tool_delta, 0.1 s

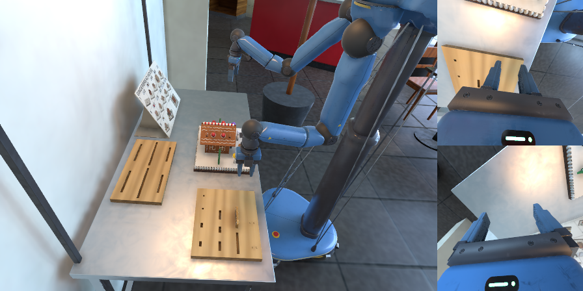R 129 633 1387, 0 100 0, -33 0 -94, 94. L 162 748 716, 3 100 1, 100 -3 0, 38. Base. Camera 872, 4 65 76, 100 -7 0

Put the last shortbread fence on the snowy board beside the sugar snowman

R500500500 L450488502500499500500 B500500500
